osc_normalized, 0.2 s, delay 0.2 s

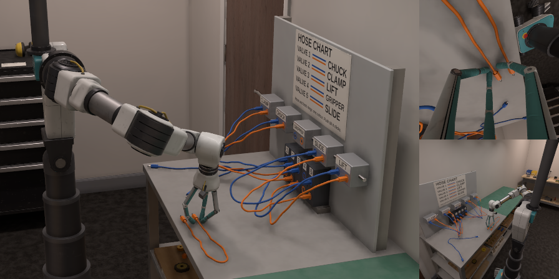R 421 -229 12, -2 28 -96, -56 79 24, 12, tips 0 -5 199, 22 13 199, -6 4 199. Base. Camera -143 -2156 1025, 27 90 -34, 96 -29 1

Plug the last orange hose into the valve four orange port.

[0.000, 0.000, 0.000, 0.000, 0.000, 0.000, 1.00, 0.000, 0.045, -0.020, -0.075, -0.044, -0.028, 0.017, -0.009, -0.012, 0.000, 0.000, 0.000]
